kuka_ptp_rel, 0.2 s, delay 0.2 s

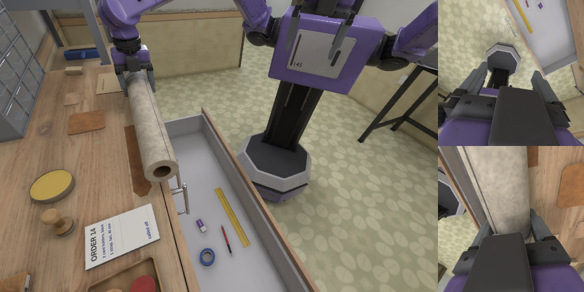R joints 137 11 -32 66 40 -85 -56, 551 -506 563, 1 -1 -100, 71 -71 1, 71. L joints 137 4 79 72 94 123 -156, 422 -54 729, 0 0 -100, 0 -100 0, 94. Torso joints 550. Camera 981 -84 899, -66 -22 -72, -37 93 5

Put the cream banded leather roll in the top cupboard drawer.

R: PTP_REL {A1 4.55, A2 -4.14, A3 0.56, A4 8.40, A5 -0.47, A6 3.18, A7 -0.60}
R: GRIP(61.0)
L: PTP_REL {A1 -0.05, A2 -0.09, A3 -0.03, A4 -0.10, A5 -0.01, A6 0.00, A7 -0.03}
